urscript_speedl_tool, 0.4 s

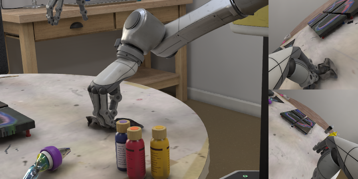R -218 145 1451, 0 100 0, -78 0 -62, 104, tips 9 -10 133, 25 112 135, 7 113 135, -11 113 131. L -78 336 959, 0 100 0, 76 0 65, 0, tips 17 -43 134, 26 -56 136, 5 -53 136, -11 -52 131. Camera 357, -1 26 96, 100 5 0

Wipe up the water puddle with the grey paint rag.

speedl(in_tool([0.000, 0.000, 0.000, 0.00, 0.00, 0.00]), a=5) # right
rq_move(0) # right
set_thumb([0.000, 0.000, 0.000]) # right
set_index([0.000, 0.000, 0.000]) # right
set_middle([0.000, 0.000, 0.000]) # right
set_ring([0.000, 0.000, 0.000]) # right
speedl(in_tool([0.000, 0.000, 0.000, 0.00, 0.00, 0.00]), a=5) # left
rq_move(254) # left
set_thumb([0.000, 0.000, 0.000]) # left
set_index([0.000, 0.000, 0.000]) # left
set_middle([0.000, 0.000, 0.000]) # left
set_ring([0.000, 0.000, 0.000]) # left
